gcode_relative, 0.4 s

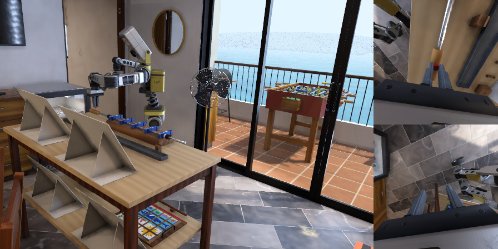R 300 -329 189, 0 0 -100, -97 25 0, 50. L 374 225 112, 0 1 -100, 71 71 0, 13. Base. Camera -89 2317 610, -10 -95 -29, -100 8 5

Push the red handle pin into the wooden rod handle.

T2 G91 G1 X0.9 Y-0.5 Z-0.5 A0.0 B0.0 C0.0 S0.3
